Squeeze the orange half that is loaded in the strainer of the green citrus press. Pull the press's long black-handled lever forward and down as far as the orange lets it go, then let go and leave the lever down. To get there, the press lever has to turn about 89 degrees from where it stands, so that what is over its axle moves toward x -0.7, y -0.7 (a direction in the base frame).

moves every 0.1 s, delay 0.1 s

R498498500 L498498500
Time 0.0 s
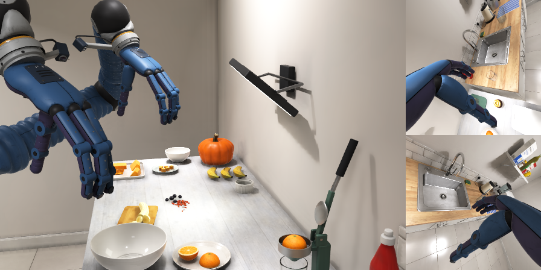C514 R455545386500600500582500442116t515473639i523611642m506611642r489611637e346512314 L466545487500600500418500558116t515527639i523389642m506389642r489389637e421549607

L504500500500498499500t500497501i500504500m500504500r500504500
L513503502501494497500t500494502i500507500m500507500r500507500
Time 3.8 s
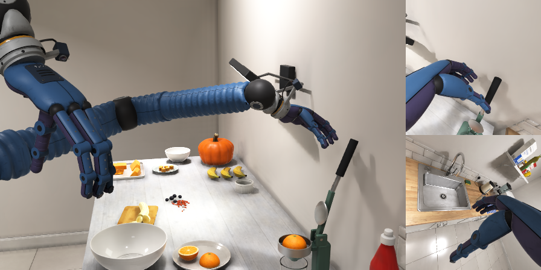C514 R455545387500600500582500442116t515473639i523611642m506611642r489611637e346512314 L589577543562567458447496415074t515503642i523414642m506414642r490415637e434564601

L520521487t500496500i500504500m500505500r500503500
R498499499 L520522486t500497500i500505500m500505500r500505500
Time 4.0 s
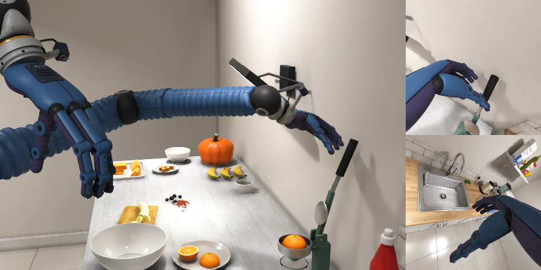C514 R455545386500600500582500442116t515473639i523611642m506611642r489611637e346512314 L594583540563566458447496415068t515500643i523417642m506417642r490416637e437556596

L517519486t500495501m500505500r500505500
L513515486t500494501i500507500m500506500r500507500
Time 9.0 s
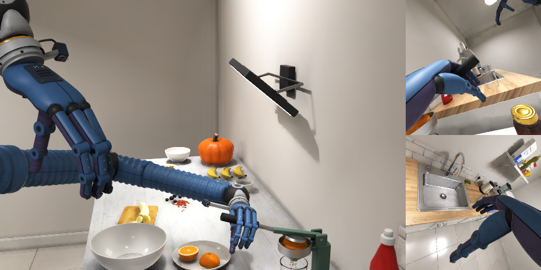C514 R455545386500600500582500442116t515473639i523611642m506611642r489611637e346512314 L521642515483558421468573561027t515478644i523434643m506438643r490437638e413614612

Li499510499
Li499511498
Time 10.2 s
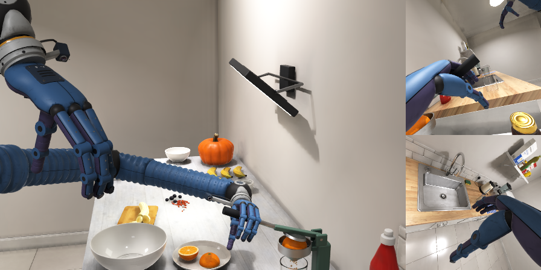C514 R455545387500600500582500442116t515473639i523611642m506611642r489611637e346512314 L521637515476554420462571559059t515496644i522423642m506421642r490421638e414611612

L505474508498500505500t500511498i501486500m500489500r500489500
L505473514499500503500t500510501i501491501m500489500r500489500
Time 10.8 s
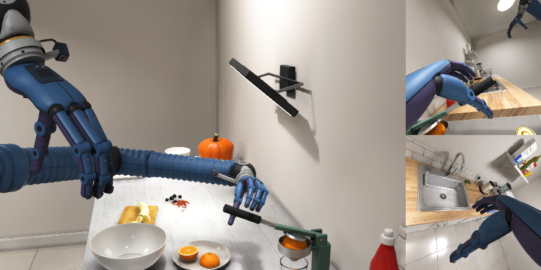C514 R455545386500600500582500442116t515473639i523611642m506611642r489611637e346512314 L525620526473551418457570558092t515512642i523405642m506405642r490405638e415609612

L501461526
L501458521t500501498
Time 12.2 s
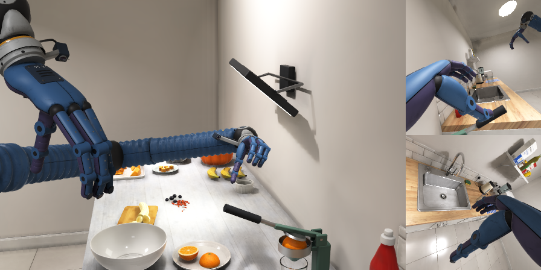C514 R455545386500600500582500442116t515473639i523611642m506611642r489611637e346512314 L528595538472551418457570558093t515513641i523405642m506405642r490404638e416605613

hold
hold
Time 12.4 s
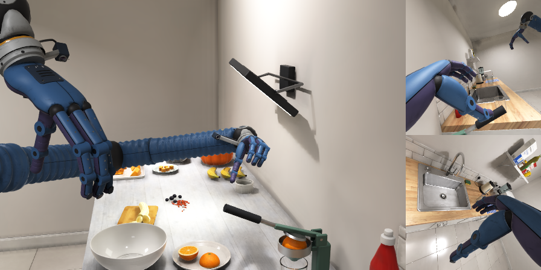C514 R455545386500600500582500442116t515473639i523611642m506611642r489611637e346512314 L527595538472551418457570558093t515513641i523405642m506405642r490404638e416605613

hold
hold
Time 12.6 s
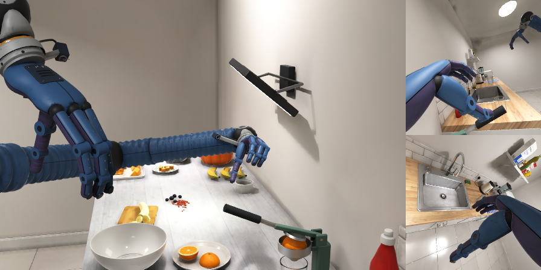C514 R455545386500600500582500442116t515473639i523611642m506611642r489611637e346512314 L527595538472551418457570558093t515513641i523405642m506405642r490404638e416605613

hold
hold
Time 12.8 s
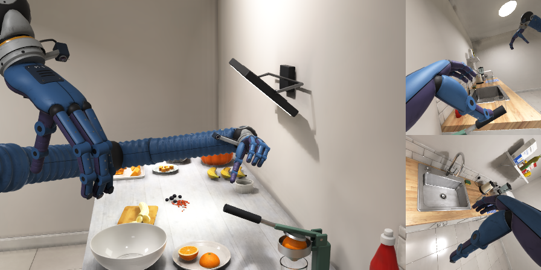C514 R455545386500600500582500442116t515473639i523611642m506611642r489611637e346512314 L527595538472551418457570558093t515513641i523405642m506405642r490404638e416605613

hold
hold
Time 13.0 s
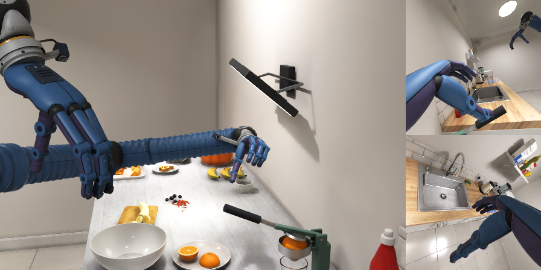C514 R455545386500600500582500442116t515473639i523611642m506611642r489611637e346512314 L527595538472551418457570558093t515513641i523405642m506405642r490404638e416605613

hold
hold
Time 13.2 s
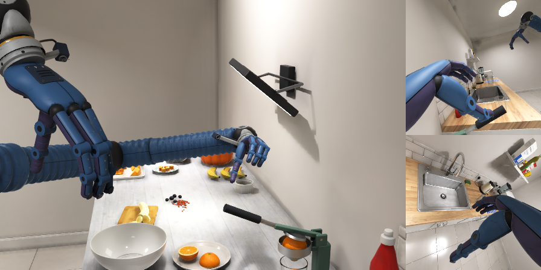C514 R455545386500600500582500442116t515473639i523611642m506611642r489611637e346512314 L527595538472551418457570558093t515513641i523405642m506405642r490404638e416605613

hold
hold
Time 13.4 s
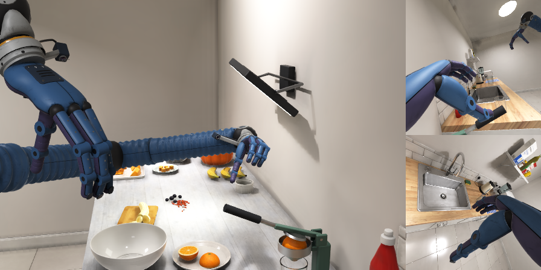C514 R455545386500600500582500442116t515473639i523611642m506611642r489611637e346512314 L527595538472551418457570558093t515513641i523405642m506405642r490404638e416605613

hold
hold
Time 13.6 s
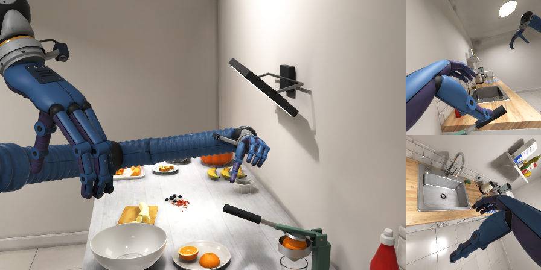C514 R455545386500600500582500442116t515473639i523611642m506611642r489611637e346512314 L527595538472551418457570558093t515513641i523405642m506405642r490404638e416605613

done
